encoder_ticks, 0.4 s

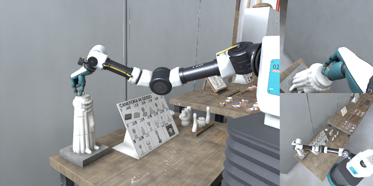R joints 53 50 53 14 -77 24, 491 -726 332, 2 -3 -100, 57 -82 4, 0, tips 15 37 124, 16 55 126, 7 45 63, -10 43 56, -22 42 51. Torso joints 358. Base. Camera 790 349 585, -50 -83 -22, -86 51 1
2651,2612,2655,2211,1176,2323,0,15,37,124,16,55,126,7,45,63,-10,43,56,-22,42,51,358,0,0,2048

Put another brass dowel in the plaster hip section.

2653,2614,2659,2211,1171,2322,4,15,32,125,15,60,126,7,45,63,-10,42,56,-22,42,51,358,0,0,2048
